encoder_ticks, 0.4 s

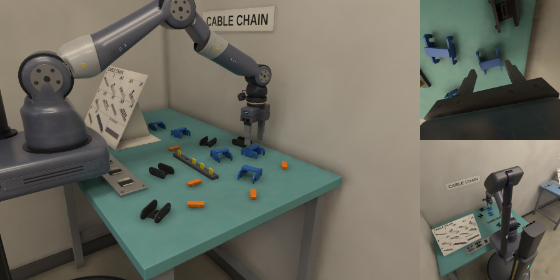R joints 11 69 49 0 62 -112, 660 -121 62, 0 0 -100, 98 18 0, 66. Torso joints 538. Base. Camera -74 -835 414, 57 75 -33, 80 -60 1
2178,2833,2609,2048,2750,777,66,538,0,0,2048

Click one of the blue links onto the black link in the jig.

2176,2842,2607,2047,2742,780,66,537,0,0,2048
